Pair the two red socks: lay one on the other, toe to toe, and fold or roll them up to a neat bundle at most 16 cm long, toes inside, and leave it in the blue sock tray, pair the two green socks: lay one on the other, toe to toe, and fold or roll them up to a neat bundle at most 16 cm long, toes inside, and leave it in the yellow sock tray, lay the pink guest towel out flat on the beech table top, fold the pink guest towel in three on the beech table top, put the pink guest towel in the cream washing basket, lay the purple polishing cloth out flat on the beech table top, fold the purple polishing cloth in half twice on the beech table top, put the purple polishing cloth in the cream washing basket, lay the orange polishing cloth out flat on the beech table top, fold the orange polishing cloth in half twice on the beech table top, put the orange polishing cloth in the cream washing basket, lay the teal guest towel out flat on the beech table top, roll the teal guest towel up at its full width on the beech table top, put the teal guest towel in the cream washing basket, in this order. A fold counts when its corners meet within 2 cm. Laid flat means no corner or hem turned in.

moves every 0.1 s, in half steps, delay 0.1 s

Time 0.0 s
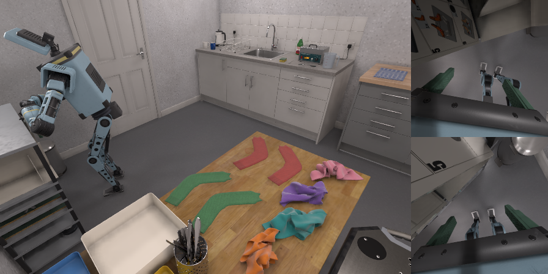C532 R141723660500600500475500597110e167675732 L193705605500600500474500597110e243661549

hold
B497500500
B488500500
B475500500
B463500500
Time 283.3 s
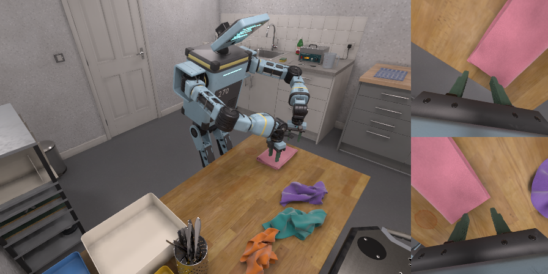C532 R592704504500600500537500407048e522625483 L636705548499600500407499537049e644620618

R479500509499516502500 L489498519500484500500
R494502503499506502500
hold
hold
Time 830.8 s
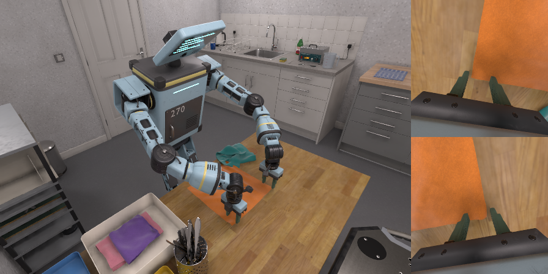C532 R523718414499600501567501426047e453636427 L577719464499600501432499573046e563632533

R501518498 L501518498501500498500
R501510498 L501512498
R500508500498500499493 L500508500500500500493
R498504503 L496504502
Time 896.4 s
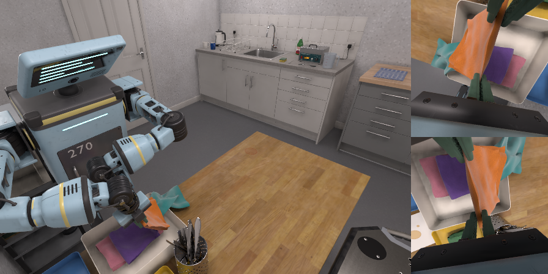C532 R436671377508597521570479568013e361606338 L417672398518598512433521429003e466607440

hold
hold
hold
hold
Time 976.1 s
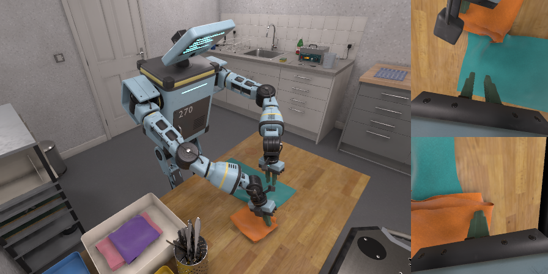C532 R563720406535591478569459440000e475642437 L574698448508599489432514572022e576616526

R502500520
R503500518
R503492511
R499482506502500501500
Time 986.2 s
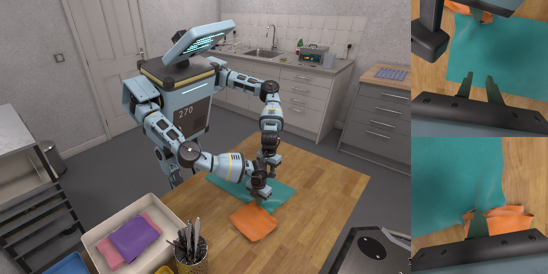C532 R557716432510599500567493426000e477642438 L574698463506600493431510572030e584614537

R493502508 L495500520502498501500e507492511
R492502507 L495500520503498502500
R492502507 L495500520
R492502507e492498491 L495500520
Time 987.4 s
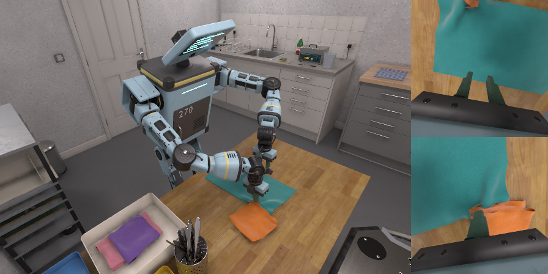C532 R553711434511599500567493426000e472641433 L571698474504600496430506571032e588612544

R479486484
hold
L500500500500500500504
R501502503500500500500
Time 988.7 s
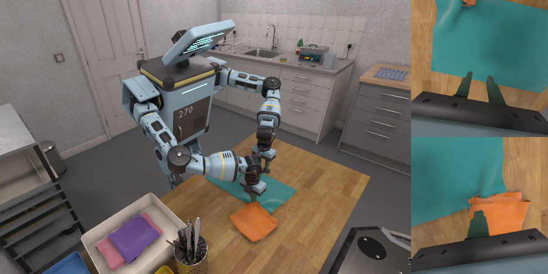C532 R549709431511599500567493426000e468641429 L570698475504600497429505571033e588612545

R499538502
R499536502
R500532500
R504518500
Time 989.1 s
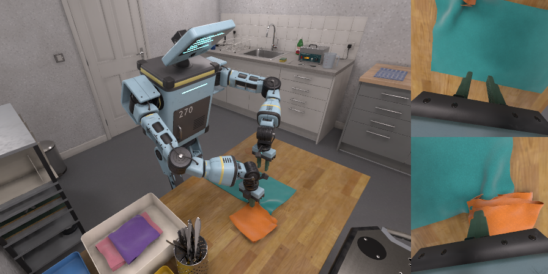C532 R548718431511599500567493426000e468644432 L570698475504600497429505571033e588612545

R508506502
R510498503
R511498504
R512498507
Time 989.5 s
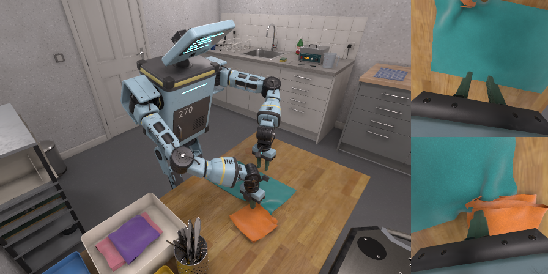C532 R550720431511599500567493426000e470645434 L570698475504600497429505571033e588612545

R512498507
R513498505
R511498504
R511498504
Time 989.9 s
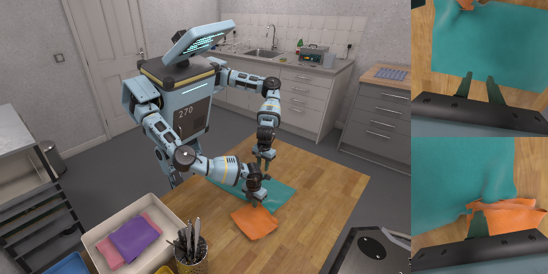C532 R552719432511599500567493426000e472644436 L570698475504600497429505571033e588612545

R507496504
R503488502
R500480500
R499470497
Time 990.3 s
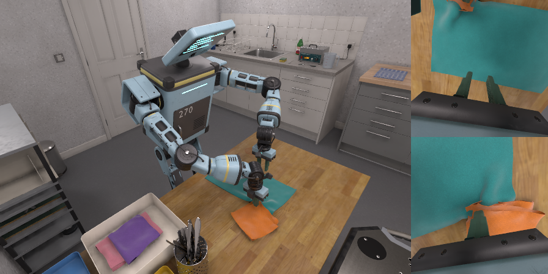C532 R554718433511599500567493426000e474644437 L570698475504600497429505571033e588612545

R500464496
R496460491e492480477
R492464482
R485468466
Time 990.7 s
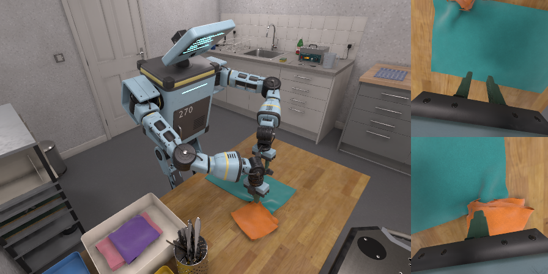C532 R553711432511599500567492426000e472641433 L570698475504600497429505571033e588612545

R480476458
R485486470
hold
hold
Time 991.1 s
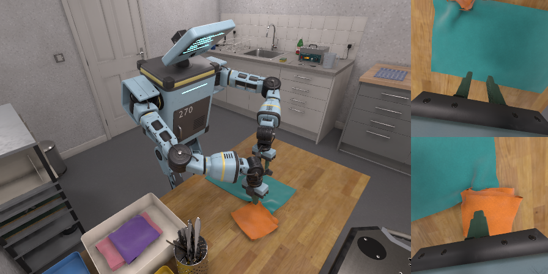C532 R550706425511599500567492426000e469638428 L570698475504600497429505571033e588612545

hold
R489500515500500500514 L490502510500500500504
R478500531499498502509 L479502520500500500503
R470500545 L472504528
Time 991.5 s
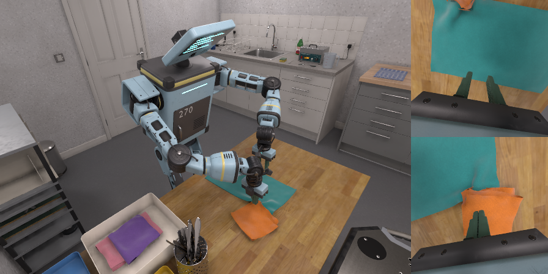C532 R549706427511599500567493426008e468639427 L569698476504600497430505571035e588612545

R469498554499498502505 L470504531e506494513
R462498559 L465506537
R458498561499500502504 L460504541
R454500564499500502500e474508492 L455506546500498500506
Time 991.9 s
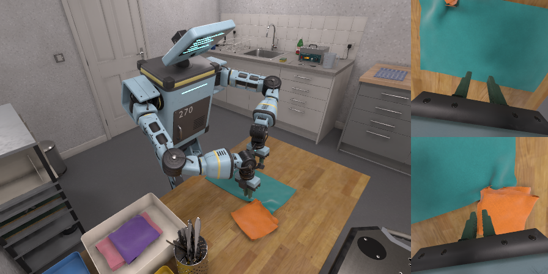C532 R542705437510600499568493427013e462642425 L562699483504600497430505571036e590612548

R451502569499498502505 L452508546500498500504
R451500573 L451510548
R449502577501498503504 L451514553
R447502580 L449514552
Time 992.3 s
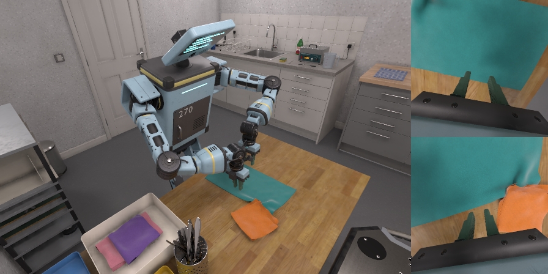C532 R532705452509600498569492428022e456644424 L553701493504600496429506570040e590613552

R447502580499500502505 L449514552500500500503e500514504
R447504580498500503500 L450516550
R447506580498498503504 L450516550
R451508576 L453516549
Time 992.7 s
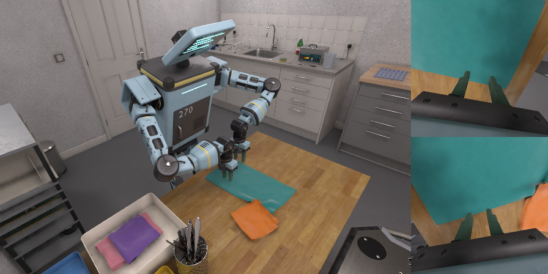C532 R522706467508600497569493428031e453650426 L543704503504600496429506570043e590617554

R455510573499498502504 L457518547
R458512568e507520525 L460520541
R460514565499498502505 L462522538500500500504
R464518558 L467524534
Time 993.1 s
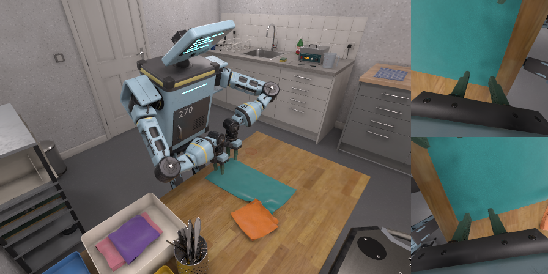C532 R512707483507600496570493429039e454655431 L533707513504600496429506570043e589623555

R467522553501500503504 L471526530500498500500
R473526540499500502500 L479528520
R481530526499498502500 L486530513e491520492
R490520513 L493520508
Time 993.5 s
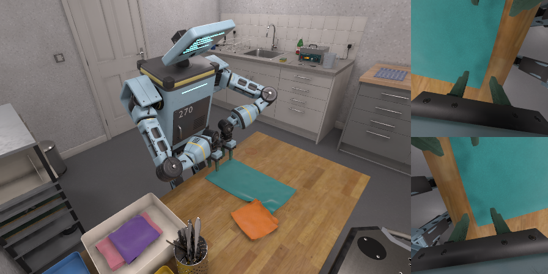C532 R504712496506600496571493430048e454660437 L526713520505600496428506569047e587630555

R498506503 L499506502500500500504
L500500500
L500500500500500500497
hold
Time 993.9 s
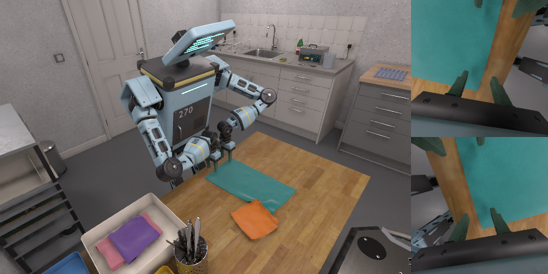C532 R502715498505600496571493430048e454661438 L525716521504600496428506569051e586631554

hold
R504516498500500500503 L501514498
R507528495 L502528497
R506530497500500500495 L501530498
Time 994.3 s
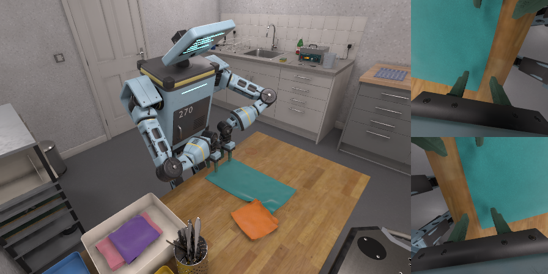C532 R502715498505600496571493430050e453661438 L525716521504600496428506569047e586632554

R503524502 L500524500500500500503
R501518503 L500518500
R499512502500500500494 L500512500498500499495
R501506498498500499500 L501506498
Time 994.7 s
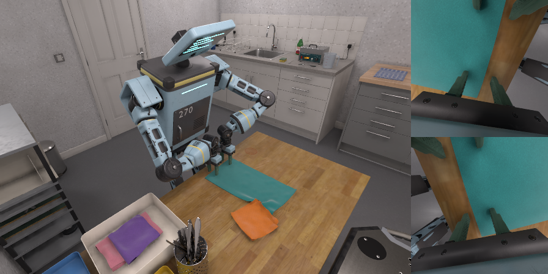C532 R503721497505600496571493430046e453663439 L525722520505600496428506569050e585635554

R502504497498500499494 L504504498498500499495
R503502495498500499500 L505504496
R504502493498500499495 L507504495499500497495
R507504492498500499500 L508504493498500496500
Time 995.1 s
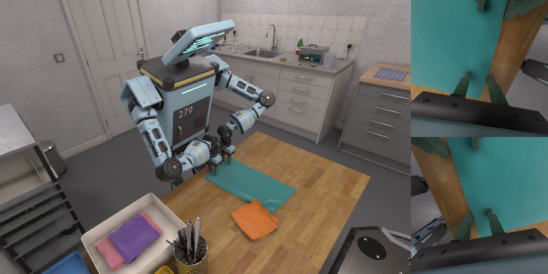C532 R504722497506600495571492430034e453663439 L526723520505600495428507569039e585635555

R506504494497500498495 L508504493498500496495
R507504492 L509504492498500496500
R505504491497500498495 L509502492496500495495
R506504490 L510504490
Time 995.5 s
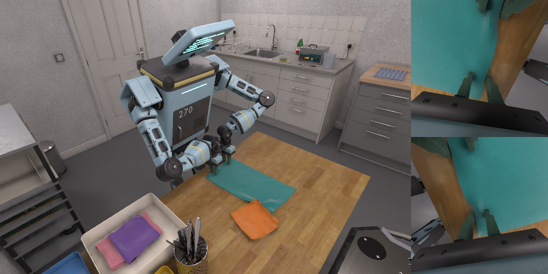C532 R505722496508599493571490431024e453663439 L526723519507600494429509570030e585635554

R504504493498500499495 L508504493498500499495
R504504493 L509504492
R504504493500500500495 L507504495500498500495
R505506491 L508504493
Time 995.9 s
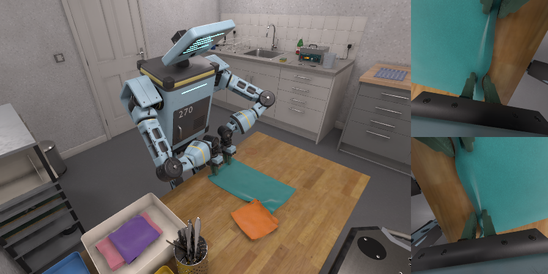C532 R506722495509599492571488431014e454662439 L528723518508599492429511570020e585635554

R504506493500502500497 L507506495501500498495
hold
L504504500500500500497
R500506496499500502497
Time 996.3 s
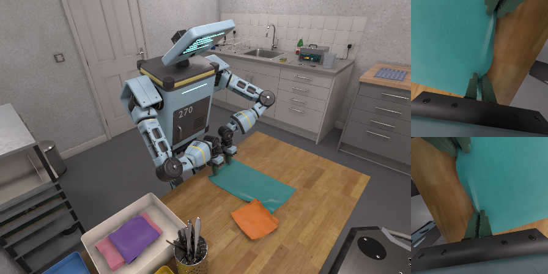C532 R507722494510599492571487431005e454662439 L529723517509599492429512569010e585635554

L503506502500500500497
hold
R498506496500500500504
hold
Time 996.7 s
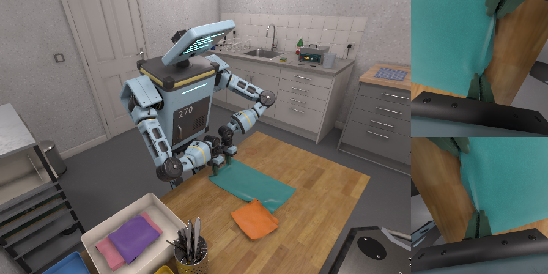C532 R507722494509599492571487431004e454662439 L529722517508599491429512569004e585634555

hold
L502506504501500498504
hold
hold
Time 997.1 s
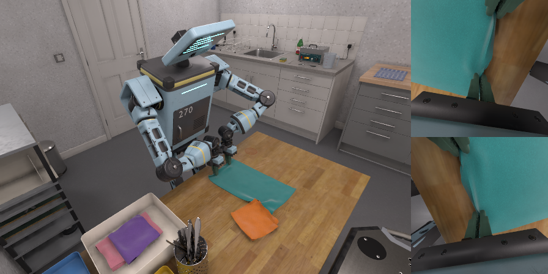C532 R507722494510599492571487431005e454662439 L529722517509599491429513569004e585635555

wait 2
R498500496503502506500 L503500502507498504500
R499494497507502511500 L504492500511498509500
R503484495511500513500 L508484498512500511500
R506476490511500513500 L511478493514500512500
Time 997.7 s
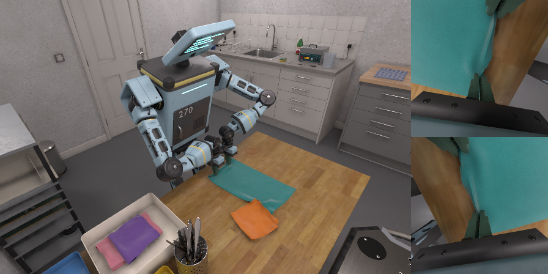C532 R507721494506600495571492430005e454662438 L529722517506600495428508569004e586633554

R511474485514500515500 L516474488517500514500
R514476483515500518500 L519474483519500515500
R519478479517500519500 L523480481518500517500e509464489
R521484475517500519500 L524486479518500517500
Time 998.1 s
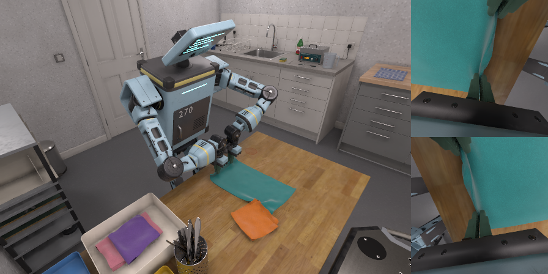C532 R510716492496600504571506430005e456659436 L532717514495600505429493570004e588627554

R521494475518500517500 L525496480518498517500
R520502477516500516500 L525506480518498517500
R519512479514500515500 L522512482516500516500
R515518481513500514500 L517516487515500513500
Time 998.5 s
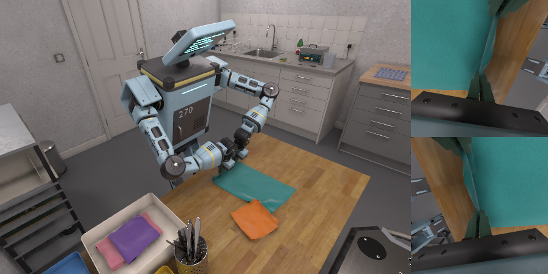C532 R514714487484597517570523432005e459657436 L536715509483597517430476567004e588623551

R511520485509500512500 L512518491511500509500
R505516491505500507500 L507516495
R502510497 L504510500503500502500
hold
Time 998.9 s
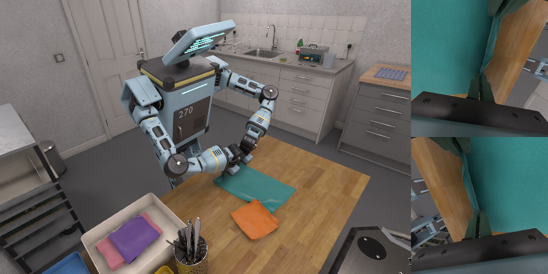C532 R517718484476594524567534434005e462657438 L539719507476594523432466565004e587626549

R499502497
hold
R498502496498500499490 L502502501499500497490
R498504496489500491500e494494490 L505504499492500491500
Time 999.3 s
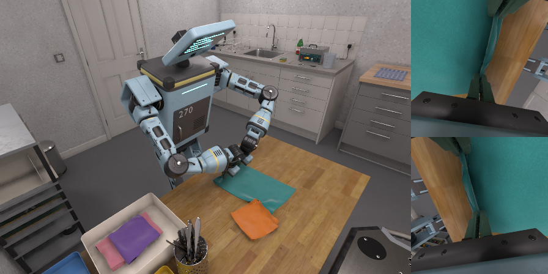C532 R518718484476594524568534434005e462657438 L539719507476594524432466565004e587626549

R500506496480500482514 L506506497483502481514
R503502495478500478506 L509506496479502476506
R504502493478500478512 L508504493477500475509
R509500492478500478500 L509500492478500478500
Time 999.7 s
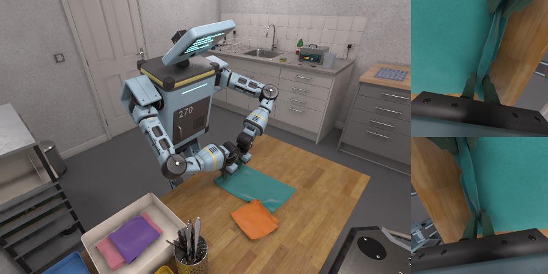C532 R518719483489599511571516431010e460656436 L541720506489599512429484569018e587625550

R509500492480500479516 L509498492480500479514e502494501
R509500489480500479500 L510496490481500480500
R509500489480500479510 L509496489481500480520
R508498491482500483500 L507496492484500484500
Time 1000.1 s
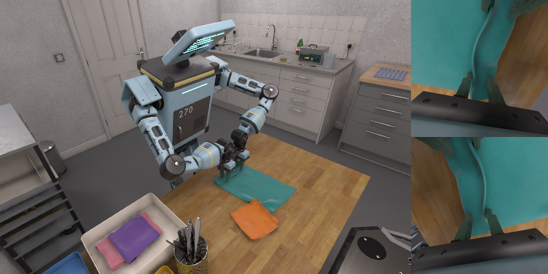C532 R520718481505600496571494430039e458656435 L543719503504600497428505570039e588624551

R508496493486500488500 L507496492485500487500
R506498494492500493500 L505496496492500491500
hold
R500498500498500499500 L500500500500500500500
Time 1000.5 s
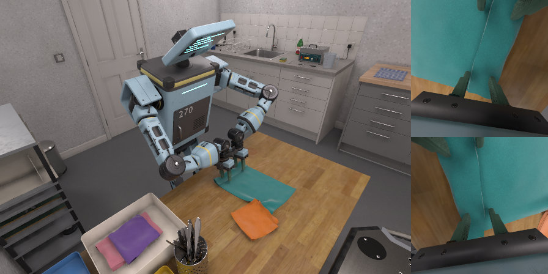C532 R521718480512599488571483431042e458656434 L544719502513599488429517569042e588625552

hold
R500500500 L500500500
hold
hold
hold
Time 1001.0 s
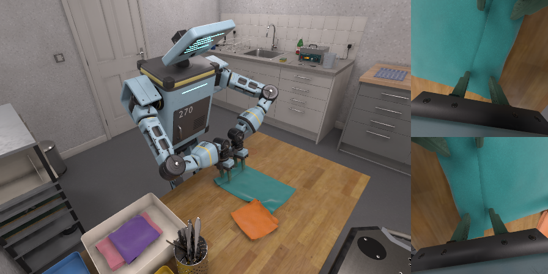C532 R521718480513598488570482431042e458656435 L544719502513599488429517569042e588625552

R499490502500500500504 L496490502
R494480506 L494482506500500500505
R488478514502500501500 L485480514502500501500
R480486523503500502500 L475486523502500504500
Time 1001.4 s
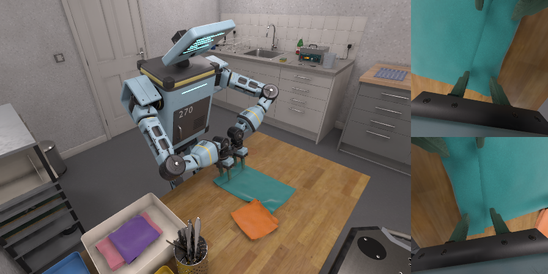C532 R520715481513598488570482431046e458655434 L543716503513599488429517569047e588625552

R475500527502500504500 L473498526502500504497
R474514524502500504500 L478512526503500502500e497510498
R482524515502500504503 L485524519503500502500
R492528507 L491530508
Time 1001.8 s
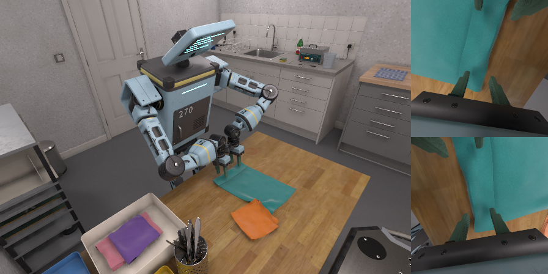C532 R515716486511599490571485431046e457657435 L538717509511599491429514569044e588626553

R498528503500500500496 L496530502
R499526502 L500524500500500500496
R501516498500500500496 L503512499498500499500
R503506495499500497500 L504504498498500499496
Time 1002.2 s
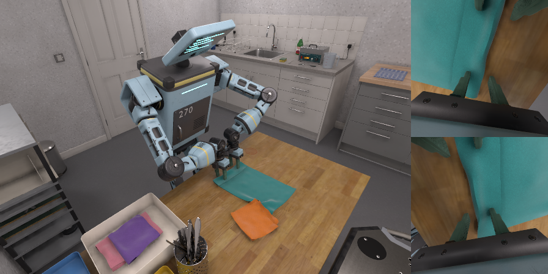C532 R515721486510599490571486431041e456659437 L537722509510599491429514569040e587629552

R503502495498500496496 L505504496498500496500
R506502494496500495500 L506502494498500496496
R506502494498500499496 L508502493
R507502492502500504500 L509502492501500503496
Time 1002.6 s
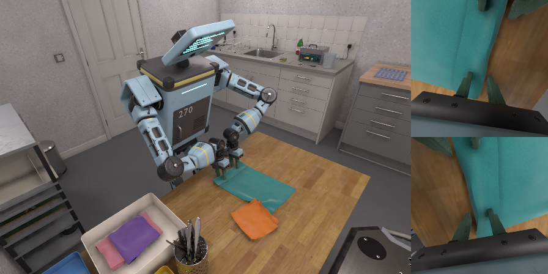C532 R515721486512599489571483431038e456659437 L538722509512599489429516569032e586630552

R507500492510500510496 L508500493510500510500
R506498494519500520500e511486493 L507498495520500518496
R504498493523500525496 L507498495525500524500
R506496494524500526500 L507496495526500527496
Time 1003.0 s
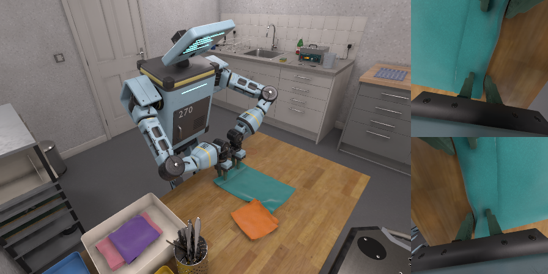C532 R517721484502600497572496430026e457658436 L539722507503600498429503570024e587627551

R505498496526502527496 L507498495526498527500
R504500498524500523500 L505498496523498525496e499492486
R501502498515500513496 L502500497514500515500
R500502500506500506500 L501502498504500505496
